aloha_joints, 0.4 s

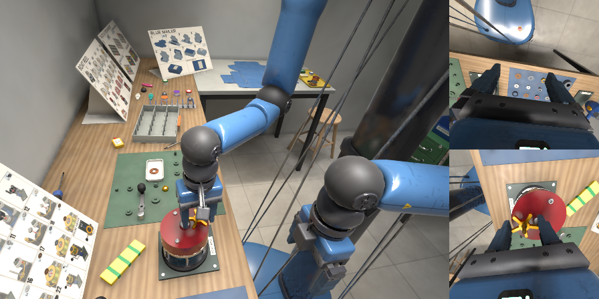R joints -43 2 99 0 -100 125, 350 34 142, 0 0 -100, 99 13 0, 54. L joints -10 -47 141 0 -94 10, 159 202 192, 0 0 -100, 0 100 0, 94. Torso joints 845. Base. Camera 407 398 645, -22 -76 -61, -97 21 9
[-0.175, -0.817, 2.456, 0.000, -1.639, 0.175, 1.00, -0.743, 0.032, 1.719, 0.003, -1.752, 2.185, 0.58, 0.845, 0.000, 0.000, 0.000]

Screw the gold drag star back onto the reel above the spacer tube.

[-0.174, -0.817, 2.456, 0.000, -1.639, 0.174, 1.00, -0.743, 0.034, 1.720, 0.001, -1.754, 2.346, 0.47, 0.845, 0.000, 0.000, 0.000]
